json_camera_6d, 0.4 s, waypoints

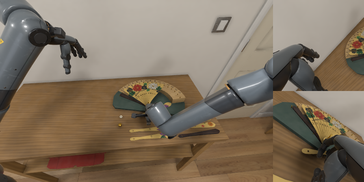R 64 150 658, -6 73 69, 11 -68 73, 13, tips 17 25 108, 26 67 109, 6 43 75, -13 40 67. L -249 -117 486, 0 70 71, -14 70 -70, 96, tips 17 13 122, 29 -106 123, 6 -107 125, -18 -107 121. Base. Head 8 45. Camera 609, 0 -70 -71
{"right": {"position": [0.064, 0.150, 0.658], "rotation": [-0.992, -0.118, 0.043, 0.112, -0.678, 0.726], "gripper": 0.013, "thumb": [0.017, 0.025, 0.108], "index": [0.026, 0.067, 0.109], "middle": [0.006, 0.043, 0.075], "ring": [-0.013, 0.040, 0.067]}, "left": {"position": [-0.249, -0.117, 0.486], "rotation": [0.990, 0.102, -0.102, -0.144, 0.703, -0.696], "gripper": 0.096, "thumb": [0.017, 0.013, 0.122], "index": [0.029, -0.106, 0.123], "middle": [0.006, -0.107, 0.125], "ring": [-0.018, -0.107, 0.121]}, "base": [0.000, 0.000, 0.000], "head": [0.145, 0.791]}

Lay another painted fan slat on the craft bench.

{"right": {"position": [0.137, 0.097, 0.707], "rotation": [-0.982, 0.123, -0.140, -0.186, -0.711, 0.678], "gripper": 0.013, "thumb": [0.017, 0.025, 0.108], "index": [0.026, 0.067, 0.109], "middle": [0.006, 0.043, 0.074], "ring": [-0.013, 0.040, 0.066]}, "left": {"position": [-0.248, -0.117, 0.487], "rotation": [0.990, 0.103, -0.101, -0.144, 0.703, -0.696], "gripper": 0.096, "thumb": [0.017, 0.013, 0.122], "index": [0.029, -0.106, 0.123], "middle": [0.006, -0.107, 0.125], "ring": [-0.018, -0.107, 0.121]}, "base": [0.000, 0.000, 0.000], "head": [0.145, 0.791]}
